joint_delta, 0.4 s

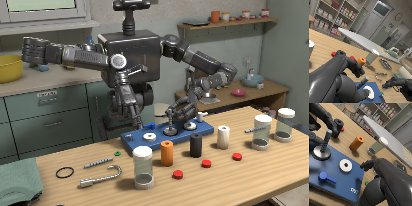R joints 120 46 -114 126 -117 72 -91, 456 -160 93, 0 0 -100, 100 -5 0, 96, tips 15 -12 123, 24 106 124, 6 106 125, -10 40 66, -21 39 60. L joints 62 42 -68 110 41 -23 106, 515 -19 112, 0 -95 -31, -100 0 0, 36, tips 15 -22 124, 24 -72 125, 7 -72 125, -10 -40 66, -21 -39 60. Torso joints 246. Camera 1400 -473 576, -85 37 -39, 41 91 -3

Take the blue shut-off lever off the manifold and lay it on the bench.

R495433512490506510544475t500518501i500479501m500482500r500500500l499500499 L502501501502501498501490t500494500i500508500m500506500l500499500 T498
